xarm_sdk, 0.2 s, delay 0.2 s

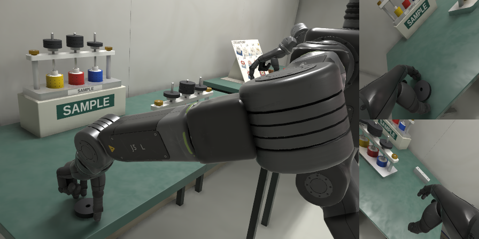R 339 -350 1033, 2 0 -100, 97 23 2, 75, tips 15 2 124, 24 92 125, 6 92 125, -10 40 66, -21 39 60. L 336 526 868, 1 0 -100, -97 23 -1, 75, tips 15 -1 124, 23 -91 125, 6 -92 126, -10 -40 66, -21 -39 59. Base. Camera -119 847 1272, 55 -76 -35, -79 -61 9
right.set_servo_cartesian([338.9, -350.4, 1032.6, 179.1, 0.2, 103.4])
right.set_gripper_position(666)
right.move_thumb(14.7, 1.7, 124.4)
right.move_index(24.2, 92.2, 125.0)
right.move_middle(6.0, 91.8, 125.1)
right.move_ring(-10.3, 39.8, 66.2)
right.move_little(-21.2, 38.9, 59.7)
left.set_servo_cartesian([335.9, 526.1, 868.3, -179.3, 0.4, -103.3])
left.set_gripper_position(668)
left.move_thumb(15.0, -1.3, 124.4)
left.move_index(23.4, -91.4, 125.3)
left.move_middle(5.8, -92.1, 125.5)
left.move_ring(-10.0, -40.1, 65.9)
left.move_little(-21.2, -38.7, 59.5)
base.move(0.0, 0.0, 0.0)

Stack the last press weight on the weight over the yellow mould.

right.set_servo_cartesian([338.8, -350.4, 1032.6, 179.1, 0.2, 103.4])
right.set_gripper_position(671)
right.move_thumb(14.8, 1.2, 124.4)
right.move_middle(5.9, 91.9, 125.1)
right.move_ring(-10.3, 39.8, 66.1)
right.move_little(-20.9, 38.8, 59.8)
left.set_servo_cartesian([333.3, 525.5, 865.1, -179.3, 0.4, -103.3])
left.set_gripper_position(523)
left.move_thumb(15.2, -9.2, 124.4)
left.move_index(23.3, -81.5, 125.2)
left.move_middle(6.6, -83.0, 125.6)
left.move_ring(-10.1, -39.8, 66.2)
left.move_little(-21.1, -38.7, 59.6)
